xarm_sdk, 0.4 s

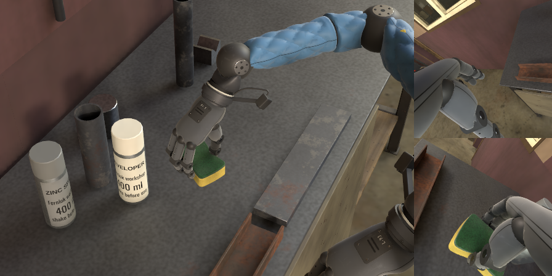R 426 -528 155, -1 0 -100, 92 38 -1, 46, tips 17 14 124, 26 77 125, 6 75 125, -15 72 121. L 361 -58 339, 0 0 -100, -100 0 0, 96, tips 17 13 122, 29 -106 124, 6 -107 125, -18 -107 121. Camera 681 366 1097, -21 -70 -69, -96 29 0
right.set_servo_cartesian([426.2, -527.9, 155.1, -179.7, -0.1, 112.6])
right.set_gripper_position(407)
right.move_thumb(17.5, 13.6, 124.2)
right.move_index(26.2, 76.7, 125.3)
right.move_middle(5.6, 75.4, 124.6)
right.move_ring(-14.8, 71.6, 121.2)
left.set_servo_cartesian([361.4, -58.1, 339.2, 179.9, 0.1, -89.9])
left.set_gripper_position(850)
left.move_thumb(16.8, 12.6, 122.0)
left.move_index(29.1, -105.9, 123.5)
left.move_middle(5.6, -106.9, 124.6)
left.move_ring(-18.0, -107.0, 121.0)

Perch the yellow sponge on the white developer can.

right.set_servo_cartesian([434.4, -524.6, 247.0, -179.7, -0.2, 110.3])
right.set_gripper_position(273)
right.move_thumb(17.2, 21.0, 123.1)
right.move_index(26.2, 74.3, 125.1)
right.move_middle(5.6, 73.3, 123.9)
right.move_ring(-15.0, 68.8, 120.7)
left.set_servo_cartesian([361.5, -58.0, 339.2, 179.9, 0.0, -89.9])
